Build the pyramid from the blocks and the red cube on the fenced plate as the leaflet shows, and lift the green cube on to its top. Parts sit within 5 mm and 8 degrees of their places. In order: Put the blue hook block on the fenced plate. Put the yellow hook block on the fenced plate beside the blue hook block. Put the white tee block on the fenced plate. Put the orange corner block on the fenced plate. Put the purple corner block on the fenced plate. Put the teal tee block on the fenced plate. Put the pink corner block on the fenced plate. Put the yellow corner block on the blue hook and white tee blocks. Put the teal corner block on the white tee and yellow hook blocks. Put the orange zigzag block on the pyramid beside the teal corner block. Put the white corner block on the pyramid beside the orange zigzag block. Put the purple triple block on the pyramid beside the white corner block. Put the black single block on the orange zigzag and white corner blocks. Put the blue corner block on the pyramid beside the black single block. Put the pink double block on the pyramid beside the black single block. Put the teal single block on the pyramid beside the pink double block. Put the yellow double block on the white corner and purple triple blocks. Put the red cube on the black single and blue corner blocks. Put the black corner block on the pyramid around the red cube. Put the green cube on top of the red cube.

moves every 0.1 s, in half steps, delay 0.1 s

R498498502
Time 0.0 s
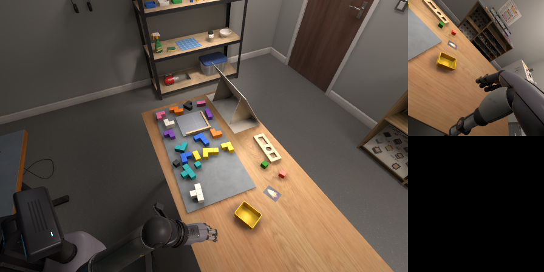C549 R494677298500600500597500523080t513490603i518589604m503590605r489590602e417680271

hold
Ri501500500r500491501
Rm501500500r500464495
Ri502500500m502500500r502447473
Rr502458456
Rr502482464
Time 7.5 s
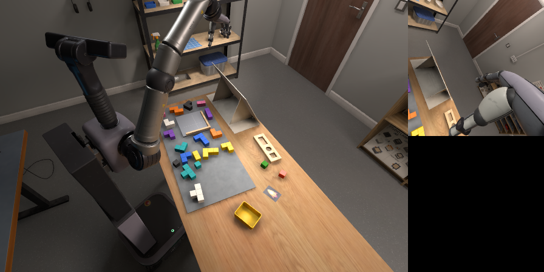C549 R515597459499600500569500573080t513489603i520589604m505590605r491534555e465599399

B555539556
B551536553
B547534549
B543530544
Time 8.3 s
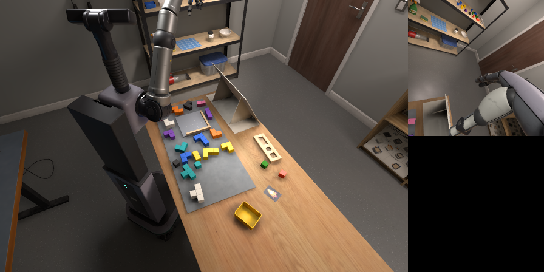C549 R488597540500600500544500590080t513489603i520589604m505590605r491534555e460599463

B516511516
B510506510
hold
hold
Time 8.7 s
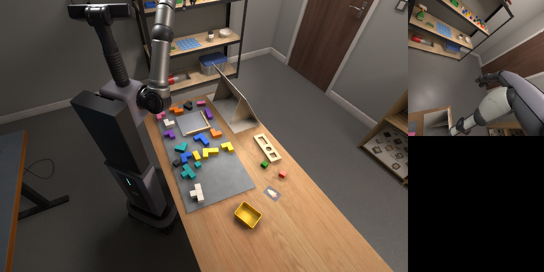C549 R481597553500600500540500592080t513489603i520589604m505590605r491534555e457599475

hold
hold
hold
hold
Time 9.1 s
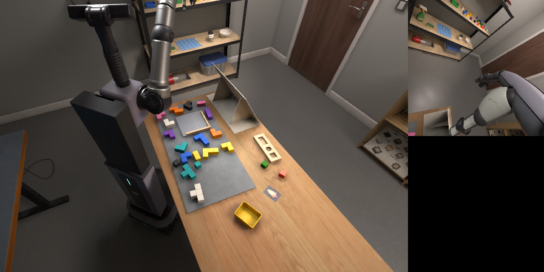C549 R481596552500600500539500592080t513489603i520589604m505590605r491534555e457599475

hold
hold
R507506493498510500500
R520514488494522501500
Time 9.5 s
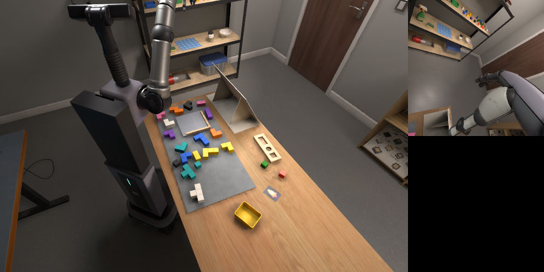C549 R481597553500600500539500592080t513489603i520589604m505590605r491534555e457599475

R537528481488540502500
R552538472483554506500
R565550468481566508500
R573558463479572509500
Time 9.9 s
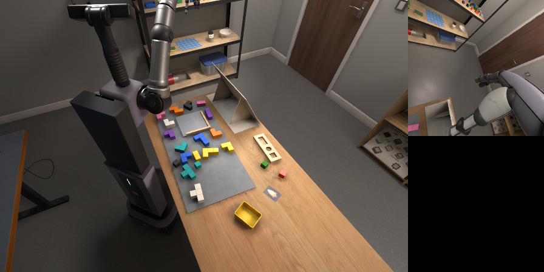C549 R485600551498600496552504585080t513489603i520589604m505590605r491534555e457599475

R578562460478576513500
R580564458480578516500
R582568458482578518500
R582572458484578518500
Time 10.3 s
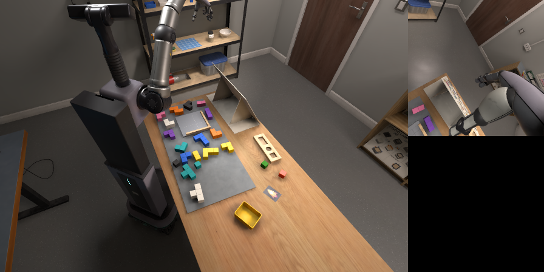C549 R499611543486598486584520550080t513489603i520589604m505590605r491534555e460602478

R582574456487578521500
R580576456489578521500
R579578454493578523500
R579580454495578524500
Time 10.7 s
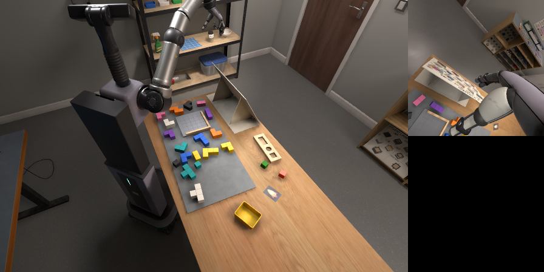C549 R513623537468594489594533506080t513489603i520589604m505590605r491534555e469607482

R579582452497578526500
R579586452501578524500
R579588452503578525500
R577590451507578523500
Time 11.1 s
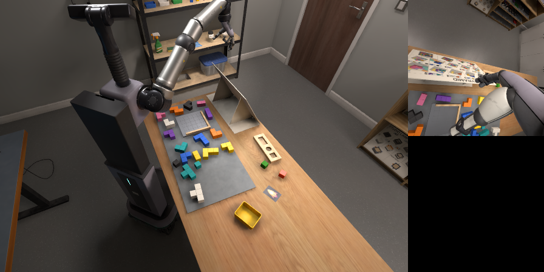C549 R526637530453588505581546464080t513489603i520589604m505590605r491534555e481614482

R575592449509578523500
R573594451511578522500
R569592452514574520500
R562586456514568516500
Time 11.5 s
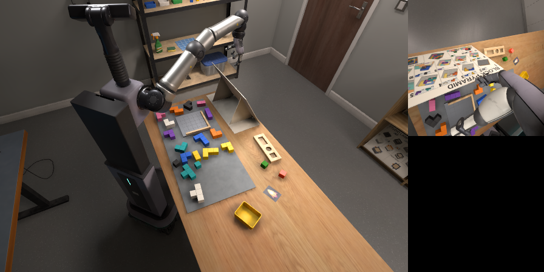C549 R538651523449581529555557438080t513489603i520589604m505590605r491534555e491619477

R549570464513556512500
R536552474509542507500
R520528484506524503500
hold
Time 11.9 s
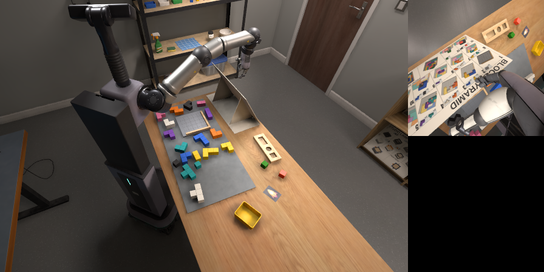C549 R550666517458572554520566428080t513489603i520589604m505590605r491534555e497622471

R500502498
hold
R496498499500500500500
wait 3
R494496499
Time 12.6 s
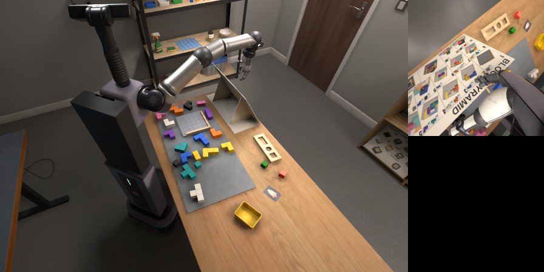C549 R551667516460572557516567427080t513489603i520589604m505590605r491534555e498622470

hold
hold
R496496499
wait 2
R496482499t500507501i500490501m500493500
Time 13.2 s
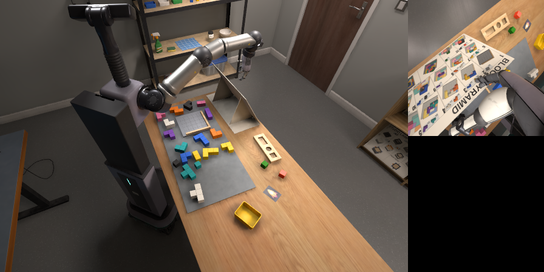C549 R551667516460572557516567427080t513489603i520589604m505590605r491534555e498622470

R496472499t500512501i500485501m500488500
R496472499t500512501i500487500m500488500
R496484498t500512500i500489500m500488500
Rt500512500i500490500m500488500
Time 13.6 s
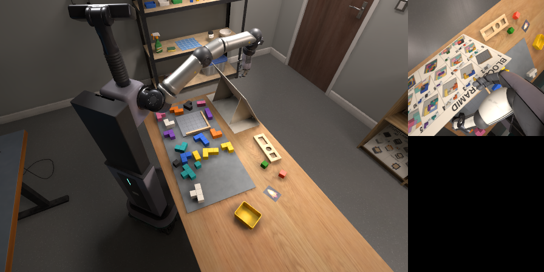C549 R551664516460572557516567427068t513498605i520577605m505581605r491534555e498622470

Rt500506500i500495500m500489500
Rt500505500i500496500m500495500
Rt500504500m500497500
Rt500509499i500495499m500496499
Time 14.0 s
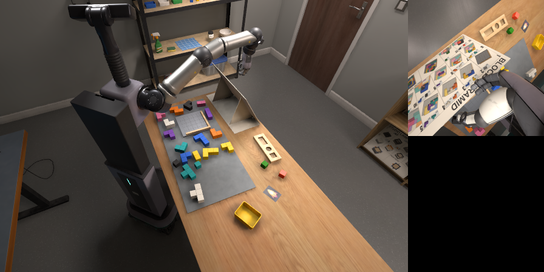C549 R551663516460572557516567427045t513510605i520567605m505567605r491534555e498622470

Rt500502500i500498500m500498500 B499500497
Ri500501500m500501500 B495502488
Rm500502500 B489504474
Rm500501500 B483507460
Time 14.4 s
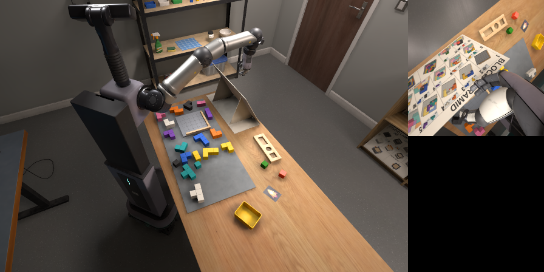C549 R552664514461572558515567427037t513514604i520564605m505564605r491534555e498622469

B478509447
B474510437
B471512429
B469513424
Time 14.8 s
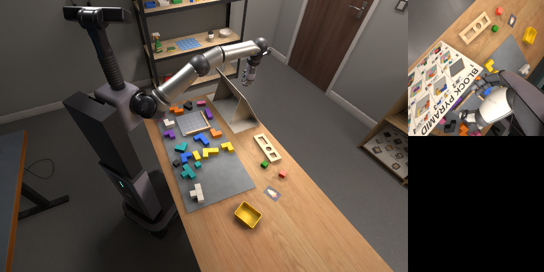C549 R554663486469572563505567426039t513514605i520565605m505565605r491534555e494621449

B467514421
B467513421
B469513423
R498498502 B472512429
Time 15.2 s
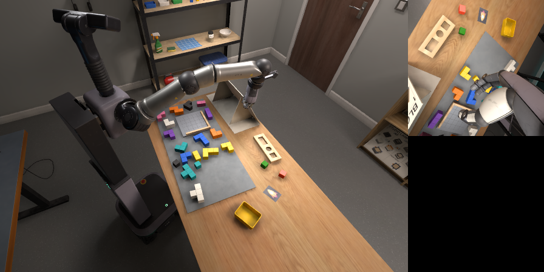C549 R549663442484572568489567427039t513514605i520565605m505565605r491534555e483622419

B474511437
B478509448
B483507460
B490504474
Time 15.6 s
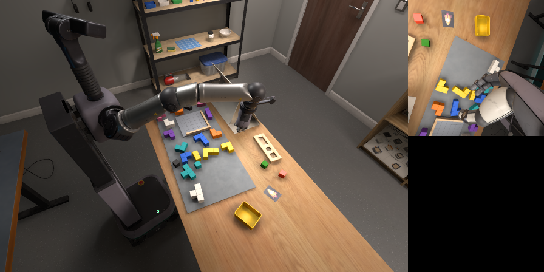C549 R539663408496572570475567430039t513514605i520565605m505565605r491534555e470622397

B495502487
hold
hold
hold
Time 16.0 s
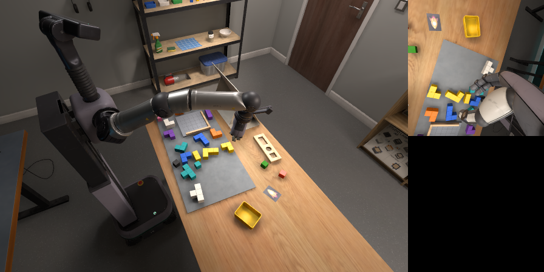C549 R535663399500572570472567431039t513514605i520565605m505565605r491534555e466622392

hold
hold
R495502505498490500500
R495506509496476499500
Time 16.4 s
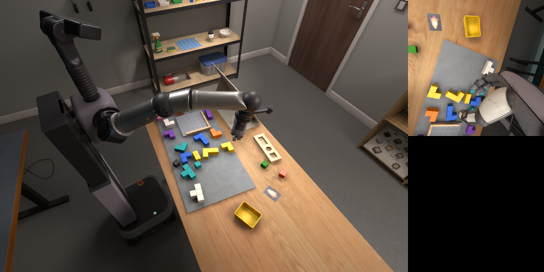C549 R535663399500572570472567431039t513514605i520565605m505565605r491534555e466622392

R492512517494456499500
R489514523492442499500
R486518528490430497500
R486522532490422497500
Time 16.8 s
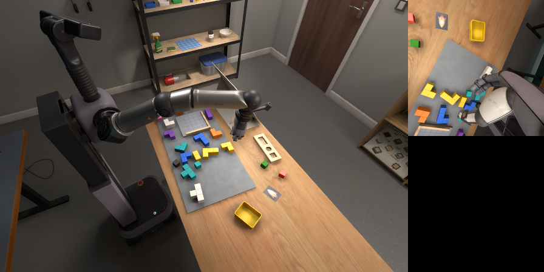C549 R534665401486574566487565425039t513514605i520565605m505565605r491534555e467623394

R484524532491418495500
R483524534491416493500
R481524534491416491500
R481524534491416491500
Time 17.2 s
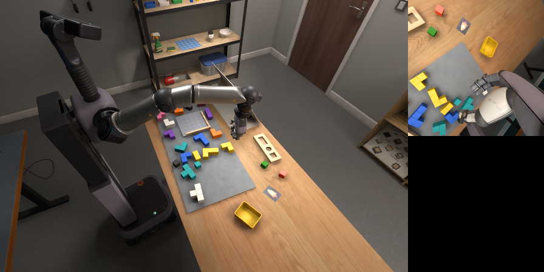C549 R531669406461578549524561424039t513514605i520565605m505565605r491534555e466622399

R480526534493416491500
R479526536493416489500
R479526536495416489500
R477526535498416488500
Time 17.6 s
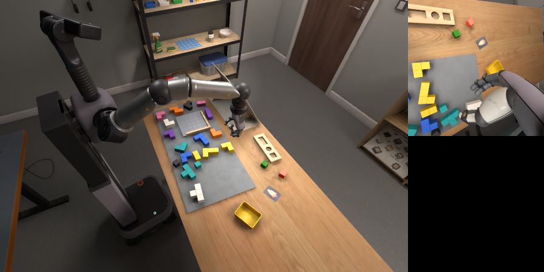C549 R528674411447582522561555443039t513514605i520565605m505565605r491534555e461616403

R478528533500416488500
R475528535502416488500
R475528535502416488500
R476528533504416488500
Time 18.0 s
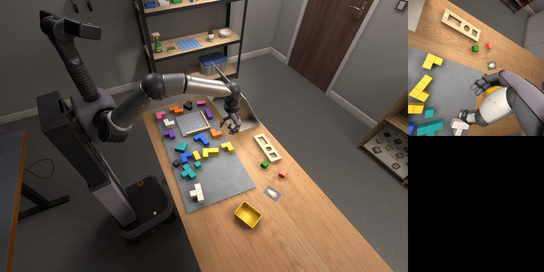C549 R525679415448585498583550475039t513514605i520565605m505565605r491534555e456610403

R476530533506416489500e487484462
R476530533506416489500e492490455
R474530531507418491500
R474530531509418491500
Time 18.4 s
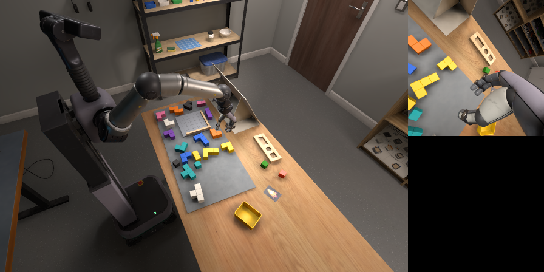C549 R521684420460589477588545519039t513514605i520565605m505565605r491534555e454607398

R474532531509418493500
R474532531511416493500
R474532529511416495500
R474532529513416496500
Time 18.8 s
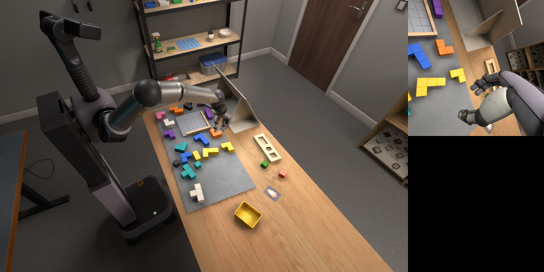C549 R518690424479592466570539560039t513514605i520565605m505565605r491534555e454608389

R474534529512416498500
R474534529512416500500
R474536527512416502500
R477534525512416502500
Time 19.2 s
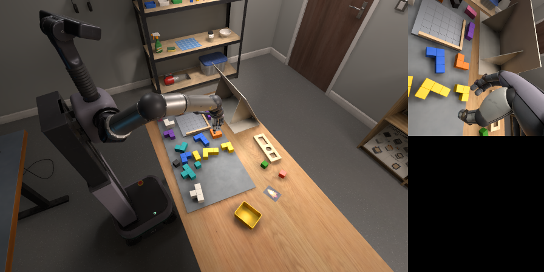C549 R514697430500594467528532591039t513514605i520565605m505565605r491534555e459615379

R477536525512416504500
R477536525512416504500
R477538525509416505500
R479536525509416507500
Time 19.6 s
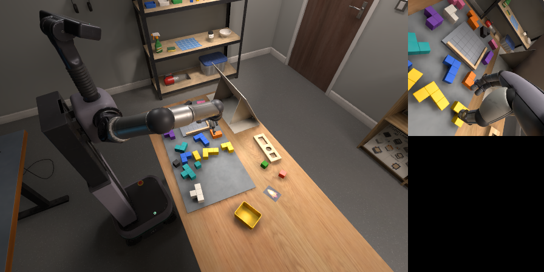C549 R511703434512596477480525595039t513514605i520565605m505565605r491534555e464626375

R479538525507416509500
R478538527507416509500
R478538527507416511500
R478538527507416511500
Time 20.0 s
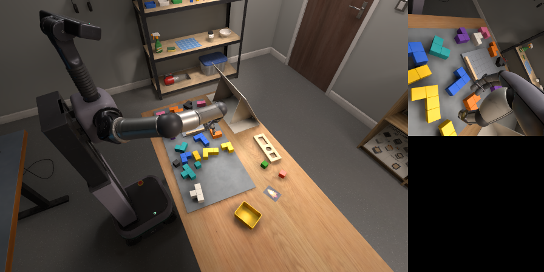C549 R508708438516598487442520579039t513514605i520565605m505565605r491534555e470634379

R480538528504416513500
R480540528502416512500
R480540528500416512500
R480540528499416510500
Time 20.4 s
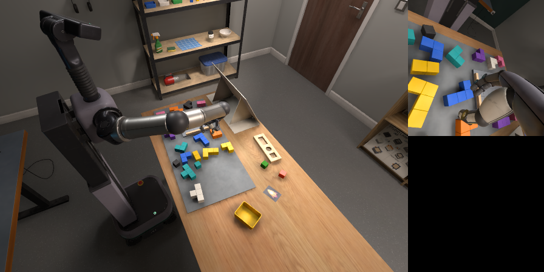C549 R504716443512599499408512536039t513514605i520565605m505565605r491534555e474642390

R478540527497416510500
R480540530497418510500
R480540528495422509500
R483536526495426509500
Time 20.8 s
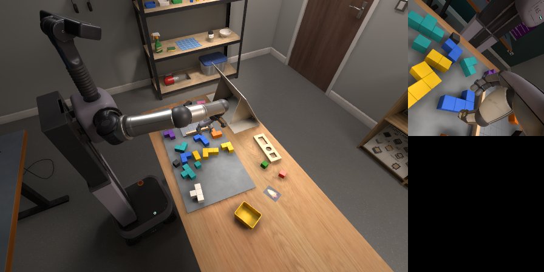C549 R501723448506600502401506488039t513514605i520565605m505565605r491534555e475648404

R485530520495440507500
R488522517496454503500
R491512509498474502500
hold
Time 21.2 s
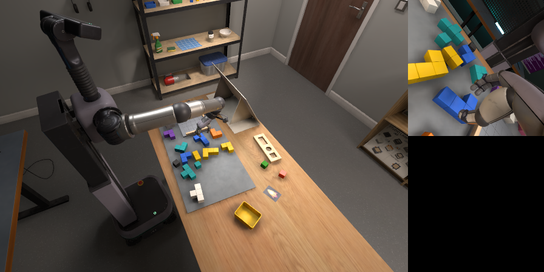C549 R499729451500600501411501455039t513514605i520565605m505565605r491534555e473654416

hold
hold
hold
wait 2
R500498500
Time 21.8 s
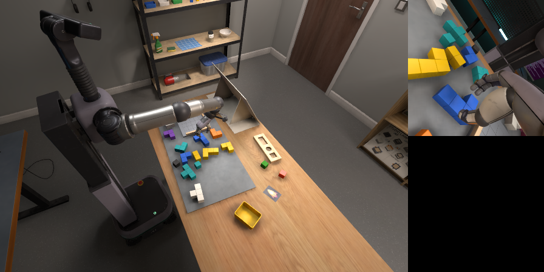C549 R498730452500600500415500447039t513514605i520565605m505565605r491534555e473654417

hold
hold
hold
R496512499
R494526499498500498500
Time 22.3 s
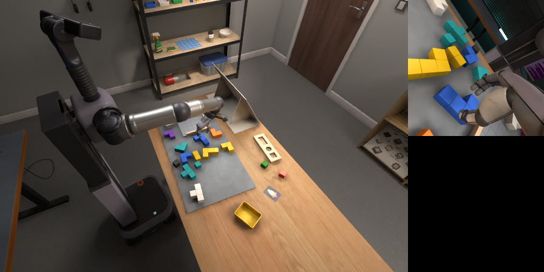C549 R498730452500600500415500448039t513514605i520565605m505565605r491534555e473655417

R494540499
R494544501
R496542501
R496536501
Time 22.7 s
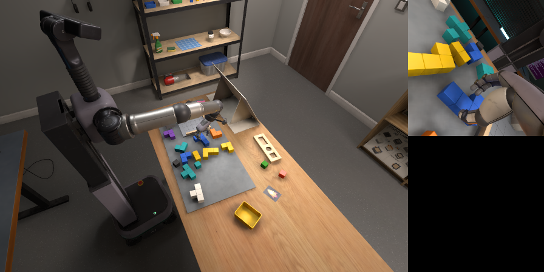C549 R498736452500600500415500448039t513514605i520565605m505565605r491534555e473658419

R498524500
R498516500
hold
hold
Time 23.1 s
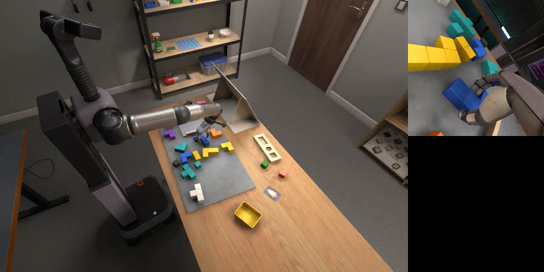C549 R498741452500600500415500448039t513514605i520565605m505565605r491534555e472662420

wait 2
Rt500509500i500492500m500492500
Rt500512500i500488500m500488500
Rt500512500i500488500m500488500
Rt500505499i500497500m500498499
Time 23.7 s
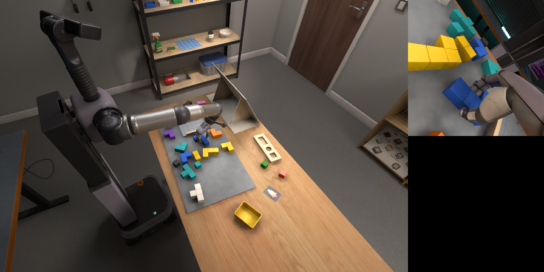C549 R498741452500600500415500448027t513519605i520559605m505559605r491534555e472662420

Rt501514495i499496498m500496497r500500498
Rt502525491i498491496m500492495
R498488502t503526490i498488496m499489495r500500497
R498470502t503526491i498486496m499486495
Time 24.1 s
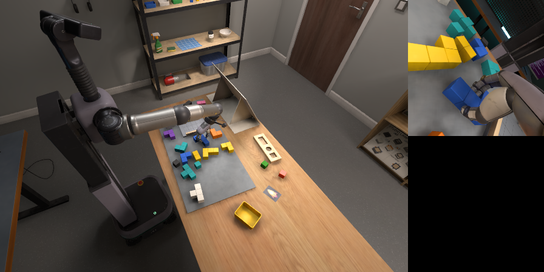C549 R498741452500600500415500448024t513521604i520558605m506559605r491534554e472662420

R498448504500506500500t503525491r500500498e507472481
R495432507500516500500i499486496r500500498
R494436517500534500500m500487495r500500498
R492454527500552500500
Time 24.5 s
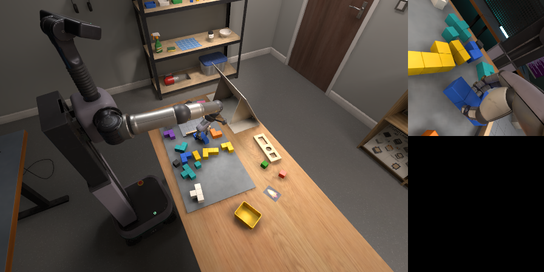C549 R498735452500600500413500450024t513522604i519558605m505558605r491534551e473658418

R491476537500568502500r500501498
R491488541502576500500
R491494541502578500500
R489496541502578500500r500501498
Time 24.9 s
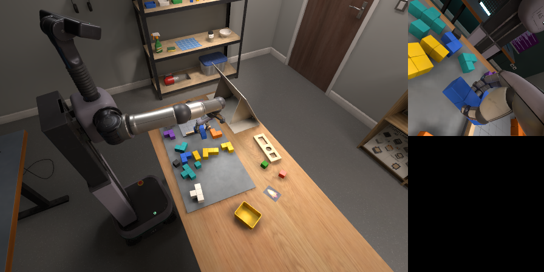C549 R497729458500600499402500483024t513521604i520558605m506558605r491535549e474656416

R489496541500578500500
R489498541500580500500
R489500541500580500500
R491502541502580500500
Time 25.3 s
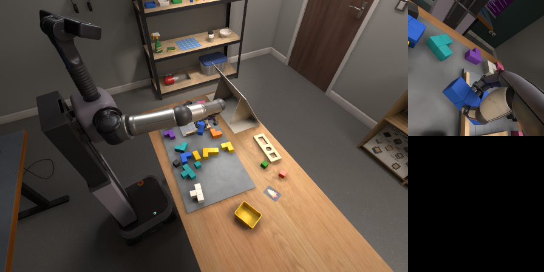C549 R495729465500600499404500528024t513521604i520558605m506558605r491536547e475654411

R491500541502578500500
R491502539502578500500
R489502539502576498500
R489502537502572500500
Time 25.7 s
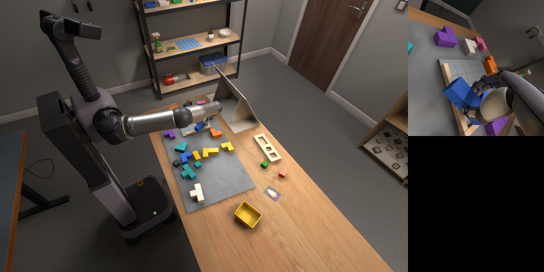C549 R494729471500600500427500568024t513521604i520558605m506558605r491536547e475651405

R490504531500560500500
R493506525500548500500
R494508517500532498500
hold
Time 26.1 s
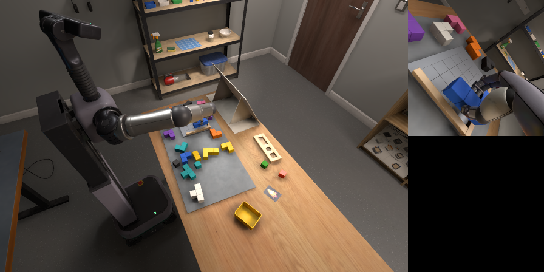C549 R493730476499600500454500589024t513521604i520558605m506558605r491536547e475647403

hold
hold
hold
R498506498502500498500
R498514498
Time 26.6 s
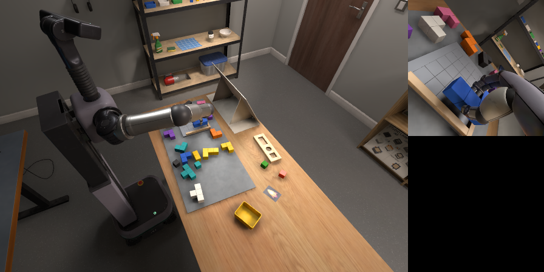C549 R492731478500600500464500593024t513521604i520558605m506558605r491536547e475646403

R498524498
R498528500500500498500
R498526500
R498520500
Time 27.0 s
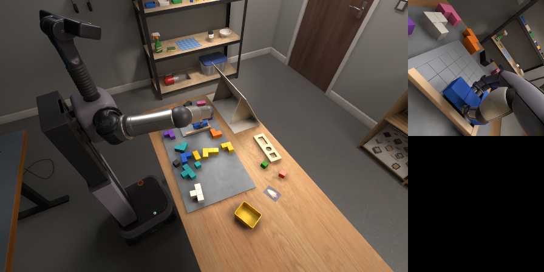C549 R493734478501600501464499593024t513521604i520558605m506558605r491536547e475648403

R500512500
R502506500
R500504498
R500502498
